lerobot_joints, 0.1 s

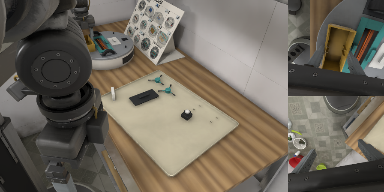R joints 108 25 -97 143 -77 10 -151, 349 -168 335, 0 0 -100, 0 100 0, 110. L joints 77 122 -129 100 -39 -1 10, 4 682 115, -1 0 -100, 81 58 -1, 58. Torso joints 873. Base. Camera 478 -370 668, -12 76 -64, 99 16 0
{"right_j1.pos": 107.9, "right_j2.pos": 25.1, "right_j3.pos": -96.9, "right_j4.pos": 143.4, "right_j5.pos": -77.3, "right_j6.pos": 10.1, "right_j7.pos": -151.5, "right_grip.pos": 100, "left_j1.pos": 76.7, "left_j2.pos": 122.5, "left_j3.pos": -129.5, "left_j4.pos": 99.6, "left_j5.pos": -39.3, "left_j6.pos": -0.6, "left_j7.pos": 9.8, "left_grip.pos": 53, "t1.pos": 873.2, "forward.pos": 0.0, "left.pos": 0.0, "turn_left.pos": 0.0}

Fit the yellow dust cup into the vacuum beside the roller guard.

{"right_j1.pos": 107.9, "right_j2.pos": 25.1, "right_j3.pos": -96.9, "right_j4.pos": 143.4, "right_j5.pos": -77.3, "right_j6.pos": 10.1, "right_j7.pos": -151.5, "right_grip.pos": 100, "left_j1.pos": 77.6, "left_j2.pos": 122.1, "left_j3.pos": -130.8, "left_j4.pos": 99.2, "left_j5.pos": -38.6, "left_j6.pos": -0.8, "left_j7.pos": 9.8, "left_grip.pos": 44, "t1.pos": 873.2, "forward.pos": 0.0, "left.pos": 0.0, "turn_left.pos": 0.0}
